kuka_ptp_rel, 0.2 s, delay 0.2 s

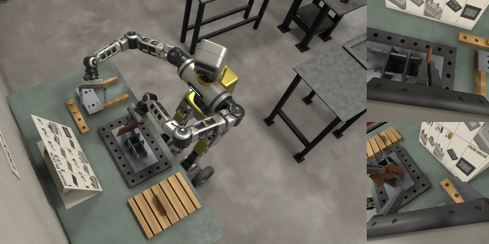R joints 53 71 -47 88 -64 63 -53, 518 -326 160, 42 65 -64, 84 -54 0, 108. L joints 94 -6 -101 95 -126 82 99, 445 -128 114, 63 -9 -77, -14 -99 0, 5. Torso joints 407. Base. Camera 909 611 1658, -40 -32 -86, -76 63 12

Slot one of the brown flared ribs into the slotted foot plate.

L: PTP_REL {A1 -1.34, A2 -0.24, A3 -1.24, A4 -0.54, A5 -1.42, A6 -0.78, A7 0.64}
L: GRIP(0.2)
